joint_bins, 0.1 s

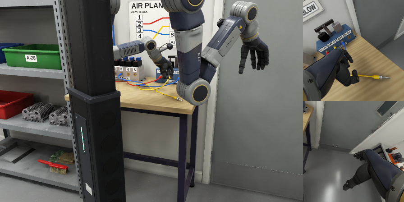R joints 9 15 10 126 9 -105 -14, 417 -267 1071, 0 0 -100, 100 0 0, 96, tips 15 -12 123, 21 106 124, 4 106 125, -13 107 122, -28 104 102. L joints 90 26 -105 109 13 -66 48, 452 196 936, 5 -28 -96, -94 -33 5, 15, tips 17 -26 106, 17 -68 108, 6 -43 74, -10 -40 66, -22 -39 59. Torso joints 708. Base. Camera -486 -710 1276, 62 70 -34, 75 -67 -1

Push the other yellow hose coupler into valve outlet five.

128 128 128 128 128 128 128 255 128 128 128 128 128 128 128 128 128 128 128 128 128 128 128 129 134 122 126 137 138 118 38 128 128 128 128 128 128 128 128 128 128 128 128 128 128 128 128 128 128 128
